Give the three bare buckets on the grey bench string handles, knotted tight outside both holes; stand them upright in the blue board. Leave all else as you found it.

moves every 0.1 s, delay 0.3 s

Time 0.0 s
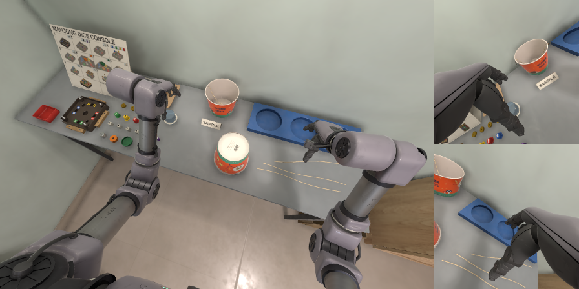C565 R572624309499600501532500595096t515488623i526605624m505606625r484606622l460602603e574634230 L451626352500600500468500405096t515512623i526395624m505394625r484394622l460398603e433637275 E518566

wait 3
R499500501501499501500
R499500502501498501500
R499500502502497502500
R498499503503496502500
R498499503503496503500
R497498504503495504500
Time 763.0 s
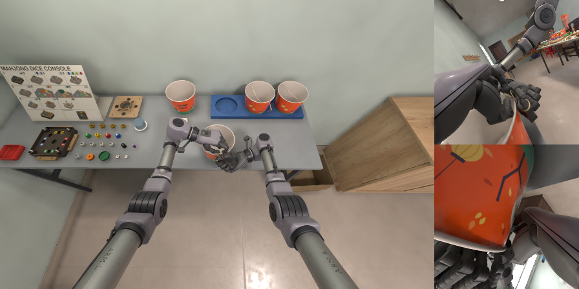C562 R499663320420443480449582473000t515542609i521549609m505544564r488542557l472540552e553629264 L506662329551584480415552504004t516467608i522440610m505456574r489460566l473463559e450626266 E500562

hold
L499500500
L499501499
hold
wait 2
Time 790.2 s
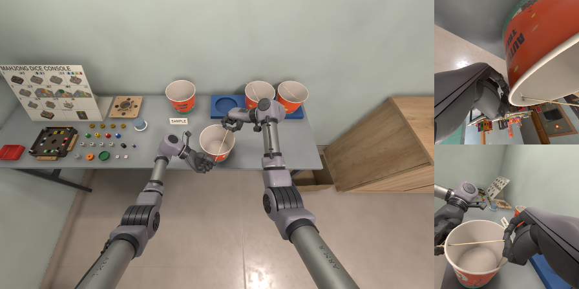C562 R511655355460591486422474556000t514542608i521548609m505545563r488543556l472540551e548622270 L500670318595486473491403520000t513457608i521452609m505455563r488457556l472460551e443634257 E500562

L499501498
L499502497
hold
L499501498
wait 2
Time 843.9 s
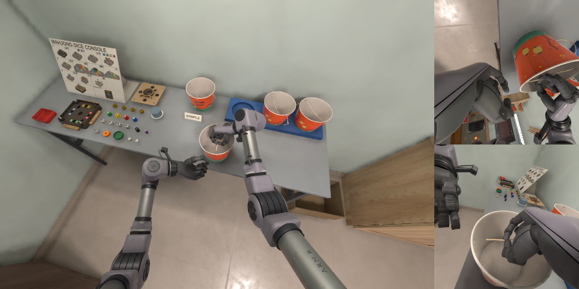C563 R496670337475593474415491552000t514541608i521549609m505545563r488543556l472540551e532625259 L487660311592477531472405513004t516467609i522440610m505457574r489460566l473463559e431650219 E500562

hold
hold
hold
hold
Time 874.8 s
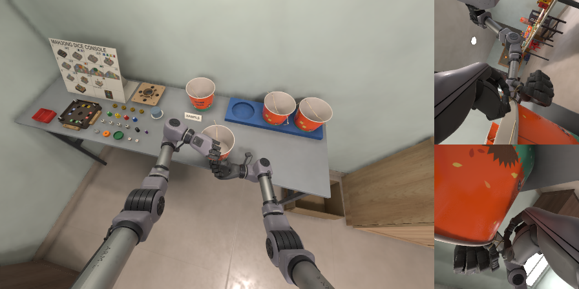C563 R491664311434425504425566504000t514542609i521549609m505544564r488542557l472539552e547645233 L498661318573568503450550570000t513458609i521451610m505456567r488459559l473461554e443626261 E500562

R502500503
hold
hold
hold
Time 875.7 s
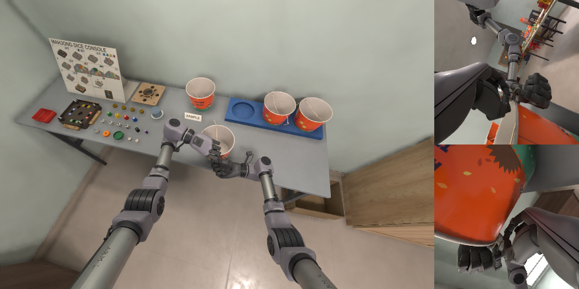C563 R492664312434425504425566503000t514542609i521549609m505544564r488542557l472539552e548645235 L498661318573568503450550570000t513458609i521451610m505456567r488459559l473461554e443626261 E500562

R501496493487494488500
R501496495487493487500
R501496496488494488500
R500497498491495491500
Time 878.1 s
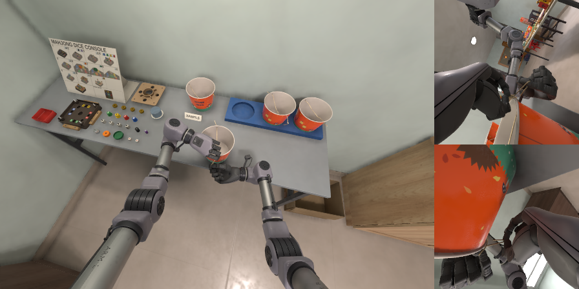C562 R491670314427431506431572495000t514541609i521549609m505544564r488542557l472539552e549650235 L500664325573569504449550569000t513458609i521451610m505456567r488459559l473461554e446629267 E500562

R503496503512501501500
R503498503507500501500
R503500502
hold
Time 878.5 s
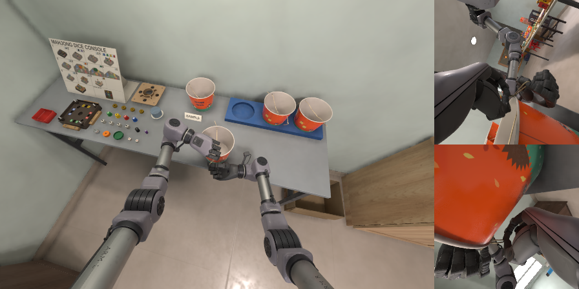C563 R488666308429430492430570512000t514542609i521549609m505544564r488542557l472539552e545645234 L498661318573568503450550570000t513458609i521451610m505456567r488459559l473461554e443626261 E500562

hold
hold
R500499499 L500500499
R500499498 L500500497
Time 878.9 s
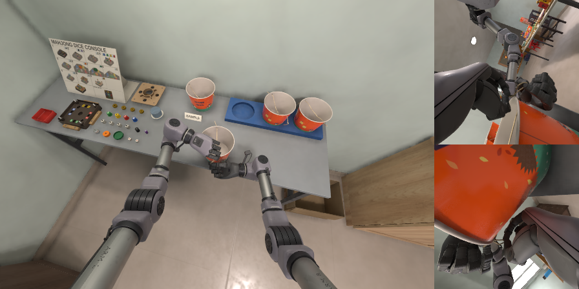C563 R489666309429430489429569515000t514542609i521549609m505544564r488542557l472539552e546644236 L498661318573568503450550570000t513458609i521451610m505456567r488459559l473461554e443626261 E500562

R500500495 L500500495
R500500494 L500500494
R500500495 L500500495
R501500497 L500500497
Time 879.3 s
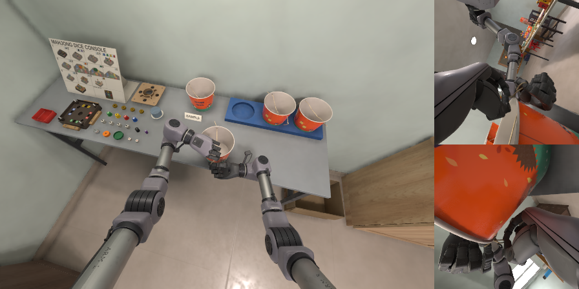C563 R489665308429430489429569515000t514542609i521549609m505544564r488542557l472539552e546644235 L498661317573569503450550570000t513458609i521451610m505456567r488459559l473461554e443627261 E500562

hold
R500500499
L500500499
hold
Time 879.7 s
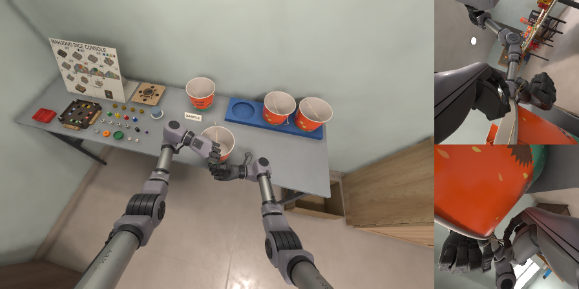C562 R491668313429430488429569514000t514542609i521549609m505544564r488542557l472539552e549648240 L500664322573569504448550569000t513458609i521451610m505456567r488459559l473461554e446632264 E500562

hold
R501499501
hold
R502499501501500500500
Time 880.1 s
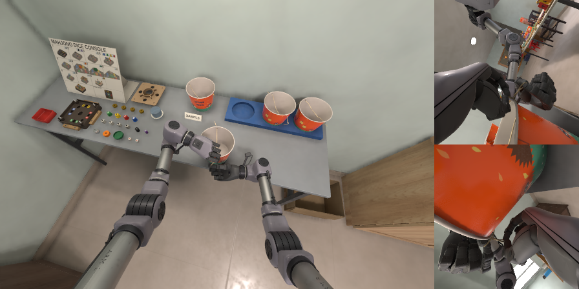C562 R491668313430430488429569514000t514542609i521549609m505544564r488542557l472539552e549649240 L500664322573568504449550569000t513458609i521451610m505456567r488459559l473461554e446632264 E500562

R503499500
R503499501
R503499502
R503499503
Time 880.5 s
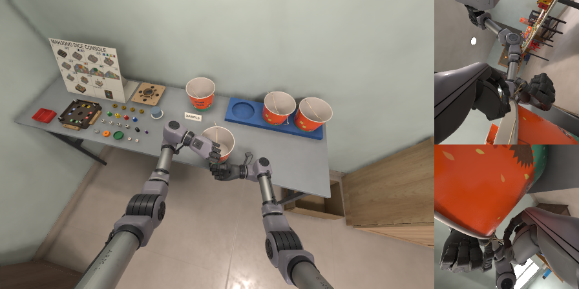C563 R490665307429430489429569516000t514542609i521549609m505544564r488542557l472539552e547646232 L498661315573568503450550570000t513458609i521451610m505456567r488459559l473461554e443629258 E500562

R503500503
R502500503
R502500503
R502500503500501499500
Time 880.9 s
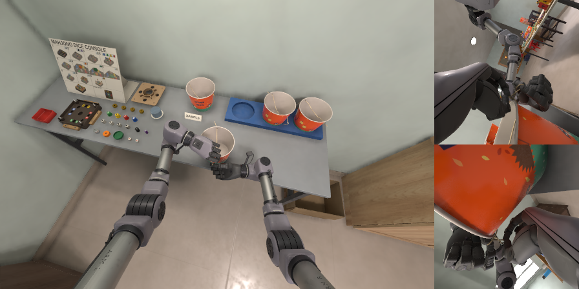C563 R491665308429430489429569516000t514542609i521549609m505544564r488542557l472539552e548645233 L498661315573568503450550570000t513458609i521451610m505456567r488459559l473461554e443629258 E500562

R502501503
R501501502500500500500
R501500501
hold
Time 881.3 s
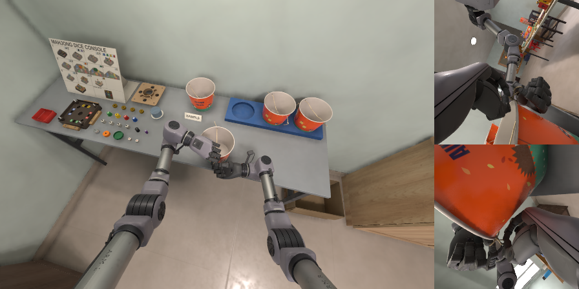C563 R492665309429431489430569516000t514542609i521549609m505544564r488542557l472539552e548645234 L498661315573568503450550570000t513458609i521451610m505456567r488459559l473461554e443629258 E500562

hold
hold
R500500501499500500500
R500499501 L500500501
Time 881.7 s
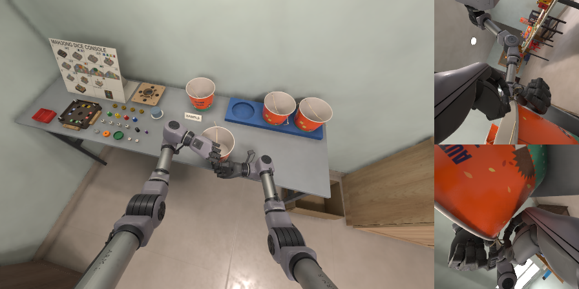C563 R492665309429430489430569516000t514542609i521549609m505544564r488542557l472539552e548645235 L498661315573568503450550570000t513458609i521451610m505456567r488459559l473461554e443629258 E500562

R501498501498500499500 L499500501499499500500
R502498502496500499500
R502497502494500499500 L499500500499499500500
R502497502494500499500 L500500501498498500500
R502497502493500499500 L499500501498498500500
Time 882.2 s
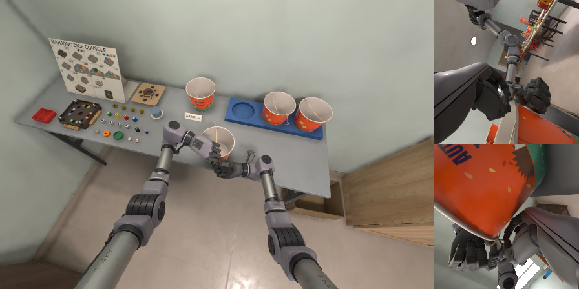C563 R492665309429431490430570515000t514542609i521549609m505544564r488542557l472539552e548645235 L498661316573568503449551570000t513458609i521451610m505456567r488459559l473461554e443629258 E500562

R501497502492500499500 L499500501498498500500
R501496502492500499500 L499499502498498500500
R501497502492500499500 L499499502498498500500
R502497502491500499500 L498499501498497500500
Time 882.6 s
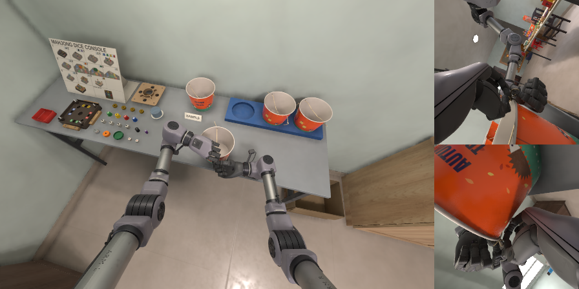C563 R493663311427431498431572507000t514542609i521549609m505544564r488542557l472539552e549646232 L498661316573569503448553567000t513458609i521451610m505456567r488459559l473461554e443629258 E500562

R501497502492500499500 L498500501
R501498502494500499500 L499501500499498500500
R500499502496500499500 L500500501499499500500
hold
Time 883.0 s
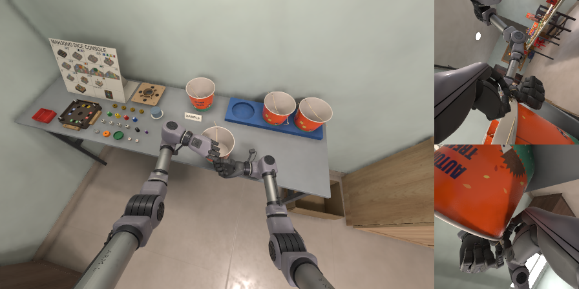C563 R494662312427432505432574499000t514542609i521549609m505544564r488542557l472539552e549646231 L497660317573569504445554564000t513458609i521451610m505456567r488459559l473461554e442630258 E500562

hold
hold
Lt503496498i500503497
Lt502501499i500498499m500501503r500501503l500501502
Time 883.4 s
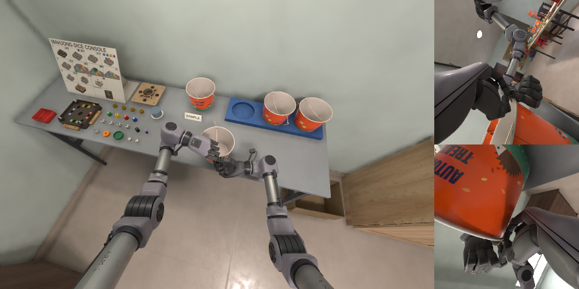C563 R494662313426434509433574494000t514542608i521549609m505544564r488542557l472539552e549647230 L497661317572569504444555562000t514458609i521451610m505456567r488459559l473461554e442630257 E500562

Lt502507499i501491499m500500506r500501505l500501504
Lt502510500i501490500m500500506r500501506l500501505
Lt501510500i501490501m500500505
Lt500505500
Li500496501r500500501l500500501
hold
Lt500499500
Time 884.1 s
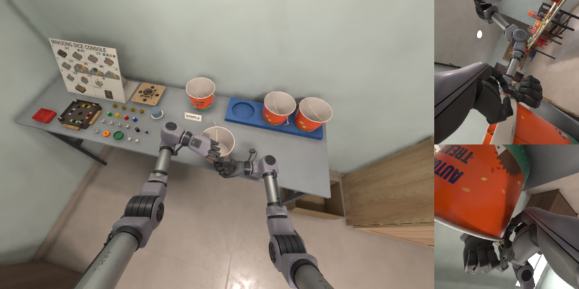C563 R494662313426434509433574494000t514542608i521549609m505544564r488542557l472539552e549647230 L497661317572569504444555562002t516466608i522441609m505456573r489460565l473462559e442630257 E500562

hold
L500500500
Li500501500
L499499500
L498498500
L495496500i500501500
L493494500
L493494499
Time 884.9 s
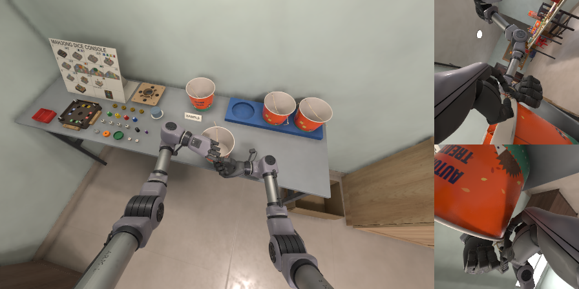C563 R494662313426434509433574494000t514542608i521549609m505544564r488542557l472539552e549647230 L497660317572569504444555562004t515467608i522439610m505456574r489460566l473462560e442630257 E500562

L495495499
L497497500
hold
hold
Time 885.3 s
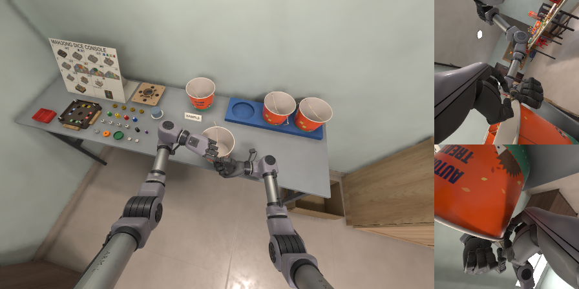C563 R494662313426434509433574494000t514542608i521549609m505544564r488542557l472539552e549647230 L494658317572569504444555562004t515467608i522440610m505456574r489460566l473462560e441630257 E500562

hold
L502500501497498502500i500501500
L503500502493496504500
L505500505486492507500
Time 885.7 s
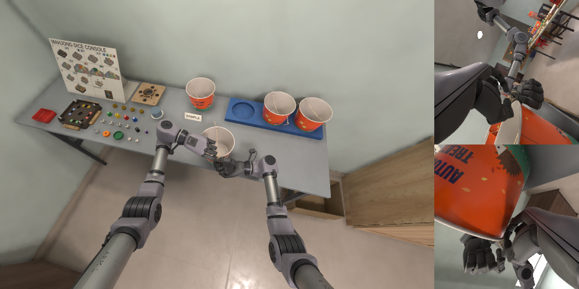C563 R494662313426434509433574494000t514542608i521549609m505544564r488542557l472539552e549647230 L494658317572569504444555562004t515467608i522440610m505456574r489460566l473462560e440631257 E500562

L506500507481489510500
L508501508479487511500
L508502507479487510500
L508504505484490508500
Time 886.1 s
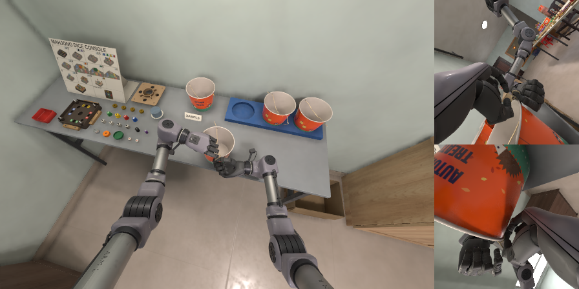C562 R496665319426434508433574493000t514542608i521549609m505544564r488542557l472539552e552650238 L497661325565576498432559544003t515467608i522440610m505456574r489460566l473462560e444633263 E500562

L507506503490494505500
L506507500495497503500
L505507499
L504506499
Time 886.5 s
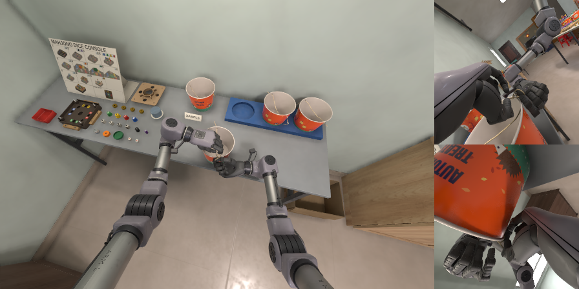C563 R494662313426434509433574494000t514542608i521549609m505544564r488542557l472539552e549647230 L498659320557581488421558521003t515467608i522440610m505456574r489460566l473462560e443629258 E500562

L503504499
hold
L500501500
hold
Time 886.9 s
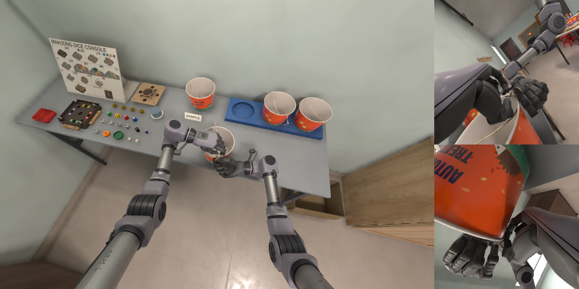C562 R496665319426434508433574493000t514542608i521549609m505544564r488542557l472539552e552650238 L502665327556582487420557517003t515467608i522440610m505456574r489460566l473462560e447632264 E500562

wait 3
Lt500497500i500504500
Lt500496500i500505500
Lt500496500i499505500
Lt500496500i499505500
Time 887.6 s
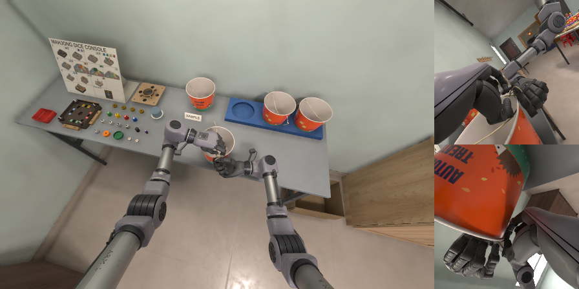C563 R494662313426434509433574494000t514542608i521549609m505544564r488542557l472539552e549647230 L500662320556582487420557518003t515467608i522441610m505456574r489460566l473462560e444629258 E500562

Lt500497500i500505500
Lt500497500i500505499
Lt500496500i500505499
Lt500496500i500505498
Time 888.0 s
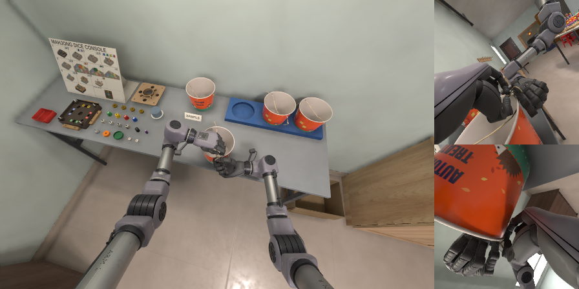C563 R494662313426434509433574494000t514542608i521549609m505544564r488542557l472539552e549647230 L500662320556582487420557518000t515462608i521447610m505456574r489460566l473462560e444629258 E500562

Lt500495499
Lt500495499
Lt500495499i500501499
Lt501497498i500503498
Lt501495497i499506496m500500497r500500498l500500498
Lt501493495i499508494r500500497
Lm500500497l500500497
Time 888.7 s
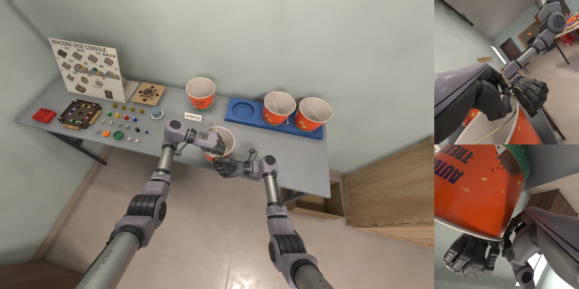C563 R494662313426434509433574494000t514542608i521549609m505544564r488542557l472539552e549647230 L500662320556582487420557518000t515458609i521450610m505456574r489460566l473462560e444629258 E500562

Lm500500497r500500497
Li499507496m500500497r500500497l500500498
Lm500500497l500500498
Lm500500497r500500497l500500498
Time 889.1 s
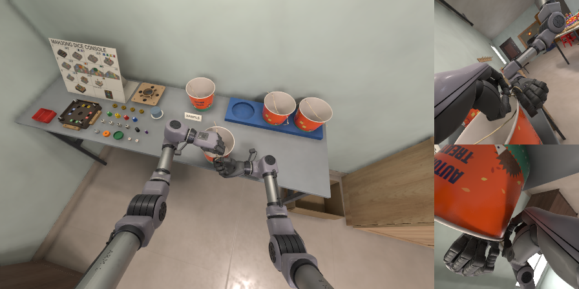C563 R494662313426434509433574494000t514542608i521549609m505544564r488542557l472539552e549647230 L500662320556582487420557518000t514458608i521451609m505456571r489460563l473462557e444629258 E500562

Lm500500497l500500498
Lm500500497r500499497l500499498
Lm500500497l500499498
L500499501r500499498l500499498
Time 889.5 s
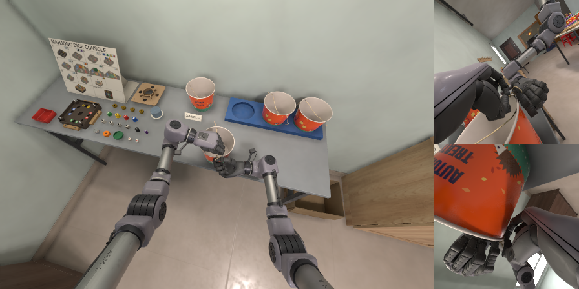C563 R494662313426434509433574494000t514542608i521549609m505544564r488542557l472539552e549647230 L500662320556582487420557518000t514458608i521451609m505456567r489460559l473462554e444629258 E500562

Lm500499498r500499498l500499498
Rt502505498 L500499501r500499499
L501499501r500498499l500499499
hold
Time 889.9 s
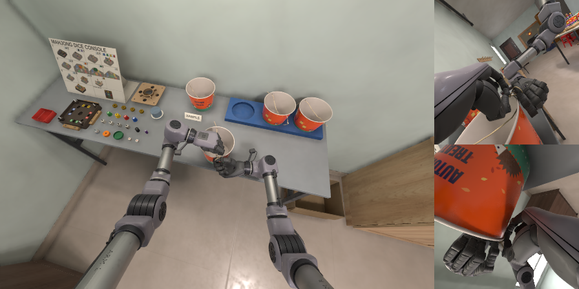C563 R494662313426434509433574494000t514542608i521549609m505544564r488542557l472539552e549647230 L500662320556582487420557518000t514458608i521451609m505456563r488458556l472461552e444629258 E500562

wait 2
R500500499t502504498i500497497m500500501r500500501
Rt501499499i500502499m500499504r500499504l500499503
Rt501493500i501509500m500500506r500499505l501498506
Rt501492500i501511501m500500506r500499506l500498507
Rt501492500i501510501m500500506r500499505
Rt500496500i500505500r500499504
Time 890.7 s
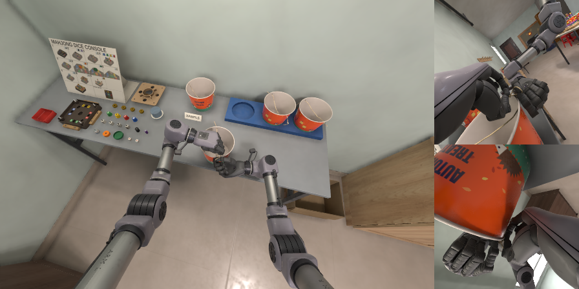C563 R494661313426434509433574494000t515540608i521550609m505544567r488541559l473539554e549647230 L500662320556582487420557518000t514458608i521452609m505455563r488457556l472460551e444629258 E500562

Ri500501500
Rm500500501
Rt500501500i500499500
R500500499
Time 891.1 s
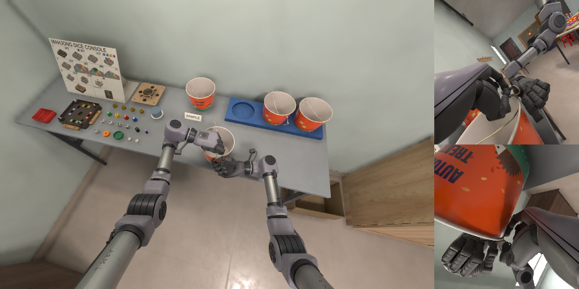C563 R494662312426434509433574494005t516532608i522561610m505544574r489540566l473537559e549647230 L500662320556582487420557518000t514458608i521452609m505455563r488457556l472460551e444629258 E500562

hold
R500500498
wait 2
R501501500
R503503499
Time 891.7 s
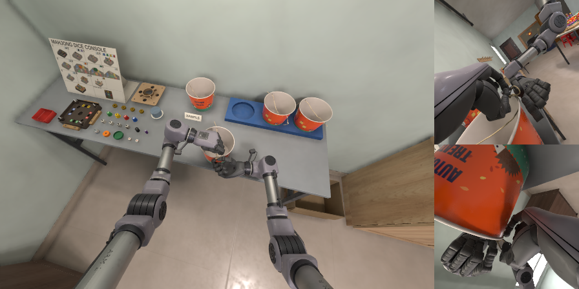C563 R494661312426434509433574494004t516533608i522560610m505544574r489540566l473537559e549647229 L500662320556582487420557518000t514458608i521452609m505455563r488457556l472460551e444629258 E500562

R508504498501500499500 L500499500501500500500
R513504497504499496500 L499499499503500500500
R517499497509497490500 L499498498507499502500
R519490497514495484500 L499496497512498503500
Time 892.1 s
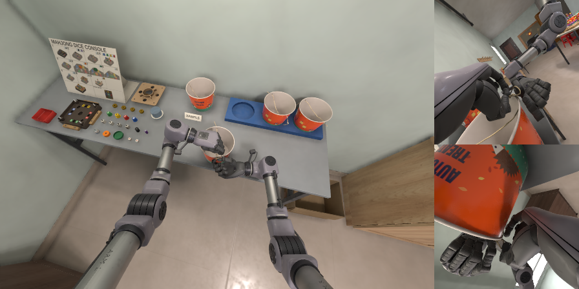C563 R494662312426434509433574494004t516533608i522560610m505544574r489540566l473537559e549647229 L500662320556582487420557518000t514458608i521452609m505455563r488457556l472460551e444629258 E500562

R520483497518494479500 L499494496515498504500
R519480497520494477500 L499495495516498504500
R517479498522493479500 L499495494518499504500
R513481501524491482500 L498496493521501503500
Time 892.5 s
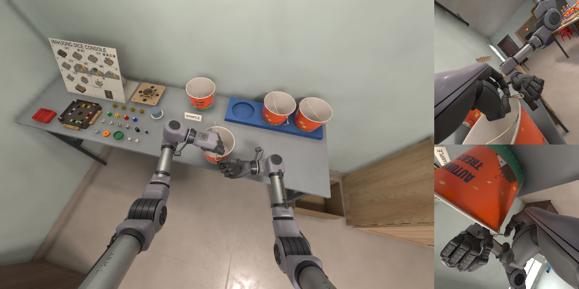C563 R501662310417444499444583502004t516533608i522560610m505544574r489540566l473537559e554647228 L500661320554584496418553523000t514458608i521452609m505455563r488457556l472460551e444633254 E500562

R508486505525489488500 L498499492524504502500
R503489510526486493500 L498502491528507502500
R501492512527484497500 L499503490530510502500
R499493513528484498500 L499503490530511502500
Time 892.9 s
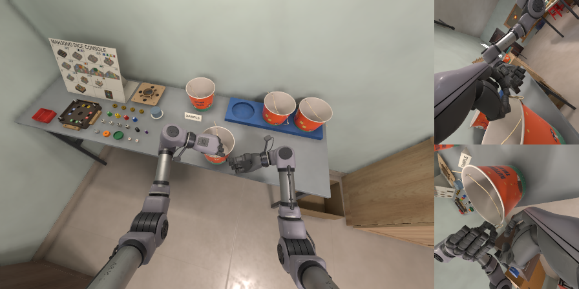C562 R509658315406476475470592525004t516533608i522560610m505544574r489540566l473537559e559650237 L501662325549585521415541534000t514458608i521452609m505455563r488457556l472460551e447642251 E500562

R498494512527485498500 L499504491530510502500
R498493511527484498500 L498505491530510502500
R499493511528484498500 L498505490531511502500
R499492512529484498500 L498505491532511502500
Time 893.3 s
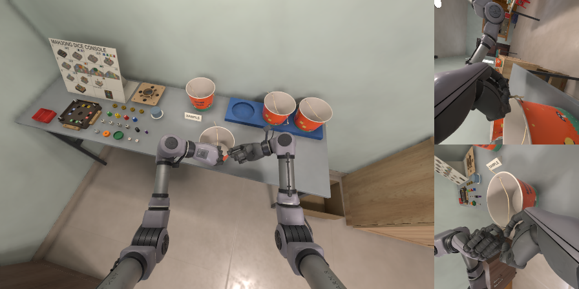C563 R509652312413498451468578554004t516533608i522560610m505544574r489540566l473537559e554642239 L498659316551571548421518558000t514458608i521452609m505455563r488457556l472460551e445645235 E500562

R497494512527484498500 L498506492532511502500
R496497511524484497500 L498507493530511502500
R494500511522483497500 L499509494529513502500
R491504511520483496500 L499510495529514502500
